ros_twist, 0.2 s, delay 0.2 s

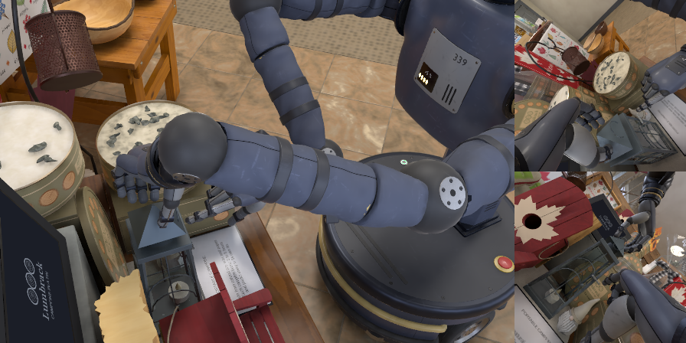R 592 7 588, 66 -24 -71, 75 17 64, 68, tips 15 -10 124, 15 103 124, 7 44 74, -10 40 66, -22 39 60. L 698 63 738, 21 0 -98, 0 100 0, 36, tips 15 -21 124, 21 -72 125, 4 -72 125, -12 -73 122, -28 -75 109. Camera 795 545 1302, -33 -61 -72, -89 45 2

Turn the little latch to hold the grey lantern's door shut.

right_twist: {linear: {x: -0.136, y: 0.012, z: 0.041}, angular: {x: 0.00, y: 0.00, z: 0.00}}
right_gripper: {position: 0.070}
right_thumb: {thumb_x: 0.002, thumb_y: -0.005, thumb_z: -0.001}
right_index: {index_x: 0.000, index_y: 0.000, index_z: 0.000}
right_middle: {middle_x: 0.000, middle_y: 0.000, middle_z: 0.000}
right_ring: {ring_x: 0.000, ring_y: 0.000, ring_z: 0.000}
right_little: {little_x: 0.000, little_y: 0.000, little_z: 0.000}
left_twist: {linear: {x: -0.020, y: 0.029, z: 0.132}, angular: {x: 0.00, y: 0.00, z: 0.00}}
left_gripper: {position: 0.054}
left_thumb: {thumb_x: -0.006, thumb_y: 0.036, thumb_z: 0.001}
left_index: {index_x: 0.001, index_y: -0.028, index_z: 0.001}
left_middle: {middle_x: 0.000, middle_y: -0.030, middle_z: 0.000}
left_ring: {ring_x: 0.000, ring_y: -0.023, ring_z: 0.000}
left_little: {little_x: 0.002, little_y: -0.015, little_z: 0.000}
